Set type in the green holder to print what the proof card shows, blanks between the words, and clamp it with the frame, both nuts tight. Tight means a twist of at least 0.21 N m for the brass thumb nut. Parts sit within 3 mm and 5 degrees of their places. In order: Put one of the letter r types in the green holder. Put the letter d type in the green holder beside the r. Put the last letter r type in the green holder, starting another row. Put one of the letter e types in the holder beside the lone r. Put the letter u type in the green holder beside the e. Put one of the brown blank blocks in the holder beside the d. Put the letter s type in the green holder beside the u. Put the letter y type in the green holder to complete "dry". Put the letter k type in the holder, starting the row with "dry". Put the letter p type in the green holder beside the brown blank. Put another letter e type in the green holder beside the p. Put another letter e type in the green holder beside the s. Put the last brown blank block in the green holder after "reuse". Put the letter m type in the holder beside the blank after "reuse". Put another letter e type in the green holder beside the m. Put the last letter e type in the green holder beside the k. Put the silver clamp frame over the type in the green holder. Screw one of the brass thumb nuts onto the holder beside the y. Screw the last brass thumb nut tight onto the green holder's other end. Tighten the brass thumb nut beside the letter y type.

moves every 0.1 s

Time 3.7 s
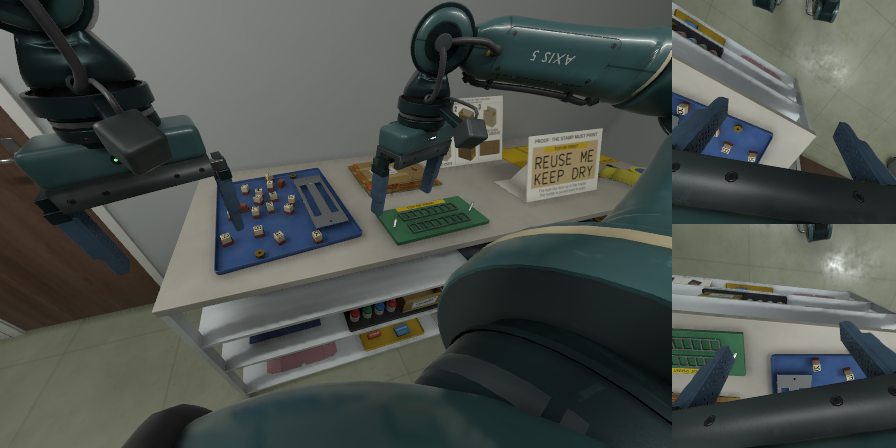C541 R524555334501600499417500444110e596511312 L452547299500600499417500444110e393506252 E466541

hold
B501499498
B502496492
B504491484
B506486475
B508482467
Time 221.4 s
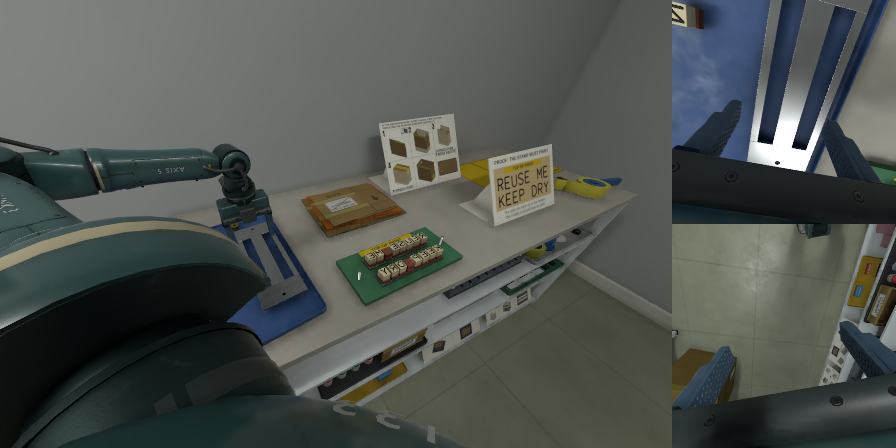C538 R602556222499600499428500570110e595512148 L440600364500600501586500551085e390530311 E544538

L500500500500500500500
hold
L500501500
L500507499
L500514499
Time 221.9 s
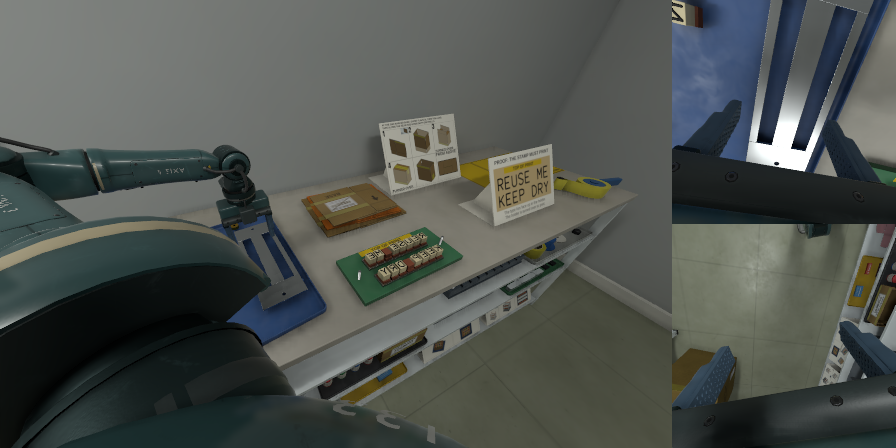C538 R602556222500600499428500570110e595512148 L440600364500600501586500551085e390530311 E544538

L500524498
L500531497
L500530497
L500526499
L500521500
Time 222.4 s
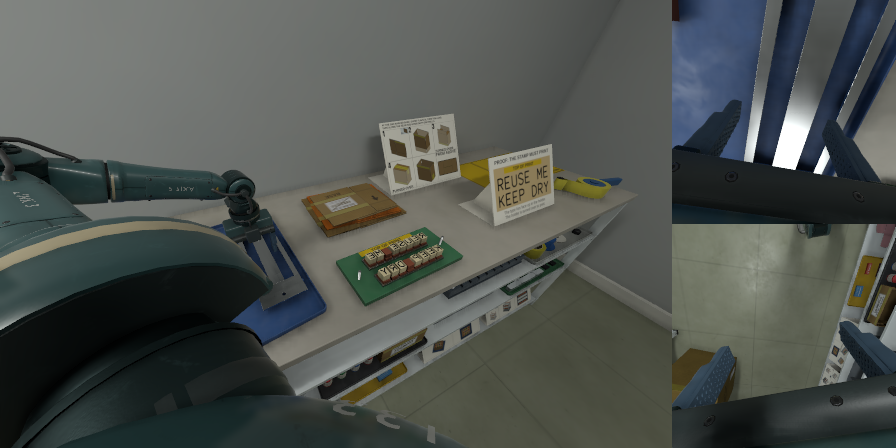C538 R602556222500600499428500570110e595512148 L439614363500600501586500551085e392530314 E544538

L500518501500500500500
L500513501
L500509500
hold
hold
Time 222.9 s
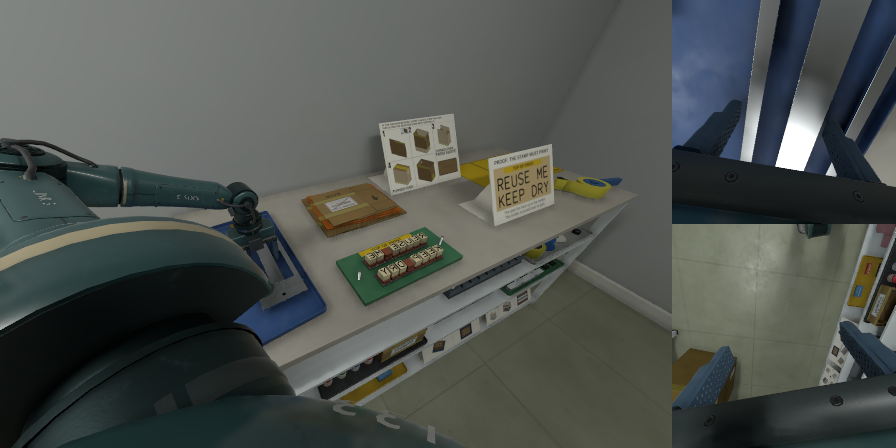C538 R602556222500600499428500570110e595512148 L439621363500600501586500551085e393531317 E544538

L500500500
L500500500500500500477
hold
hold
hold
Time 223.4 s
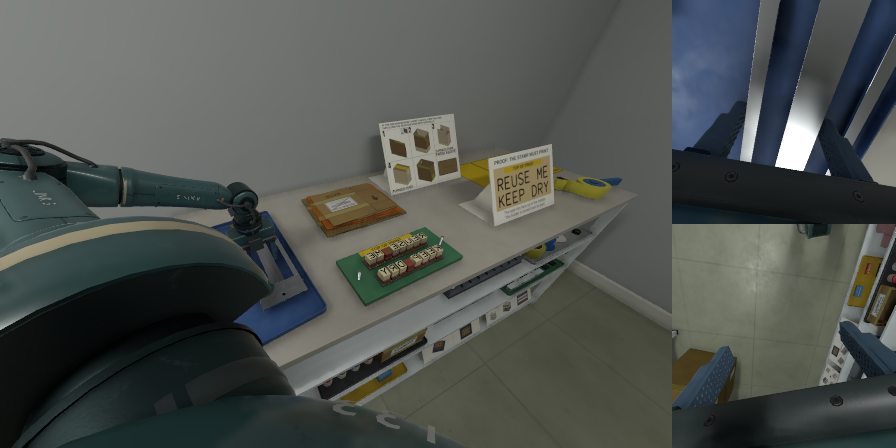C538 R602556222500600499428500570110e595512148 L439621363500600501586500551075e393531317 E544538

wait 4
L500499500
L500497500
L500496500
L501494501
L501488501
L501480500
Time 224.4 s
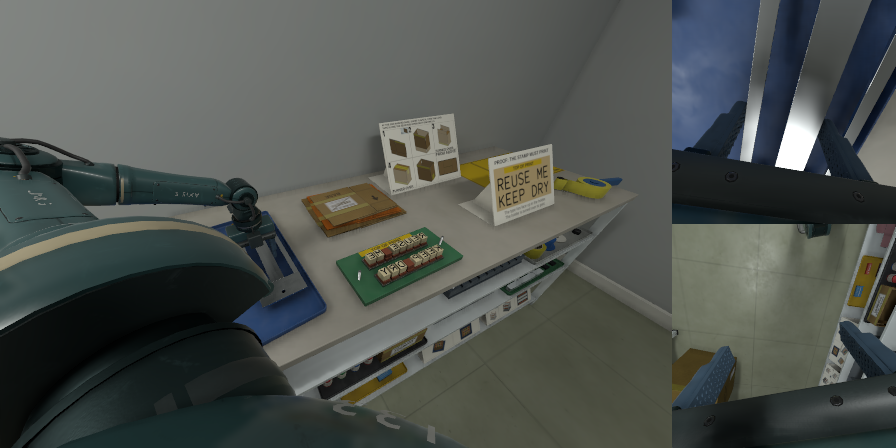C538 R602556222500600499428500570110e595512147 L440618363500600500586500551075e393531316 E544538

L504468500500501499500e494498490
L509461500500503499500e496501493
L524470501500510499500
L537484502500517498500
L545494501499520497500
